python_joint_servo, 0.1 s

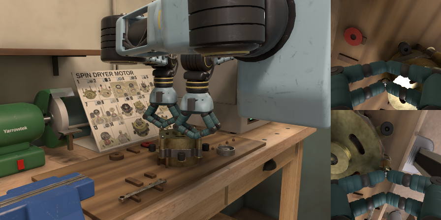R joints 89 30 -100 125 -97 82 77, 326 -52 92, 0 -1 -100, -95 -30 0, 0, tips 19 -8 108, 19 9 109, -19 5 107, -19 -6 107. L joints 86 -6 -96 61 -91 84 -87, 482 -89 93, 0 0 -100, -91 -42 0, 0, tips 19 6 107, 19 -5 107, -19 -9 109, -19 8 109. Torso joints 762. Base. Camera -135 573 318, 67 -72 -18, -74 -68 0
right.servo_j([1.556, 0.532, -1.751, 2.179, -1.693, 1.434, 1.351])
right.gripper.move(0.000)
right.move_thumb(0.019, -0.008, 0.108)
right.move_index(0.019, 0.009, 0.109)
right.move_middle(-0.019, 0.005, 0.107)
right.move_ring(-0.019, -0.006, 0.107)
left.servo_j([1.503, -0.103, -1.669, 1.073, -1.585, 1.460, -1.523])
left.gripper.move(0.000)
left.move_thumb(0.019, 0.006, 0.107)
left.move_index(0.019, -0.005, 0.107)
left.move_middle(-0.019, -0.009, 0.109)
left.move_ring(-0.019, 0.008, 0.109)
torso.move(0.762)
base.move(0.000, 0.000, 0.000)

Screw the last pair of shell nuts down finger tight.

right.servo_j([1.555, 0.532, -1.751, 2.181, -1.698, 1.430, 1.348])
right.move_thumb(0.019, -0.002, 0.105)
right.move_index(0.019, 0.000, 0.102)
right.move_middle(-0.019, -0.001, 0.102)
right.move_ring(-0.019, 0.001, 0.102)
left.servo_j([1.502, -0.102, -1.670, 1.077, -1.587, 1.455, -1.504])
left.move_thumb(0.019, 0.008, 0.108)
left.move_index(0.019, -0.007, 0.108)
left.move_middle(-0.019, -0.006, 0.107)
left.move_ring(-0.019, 0.007, 0.108)
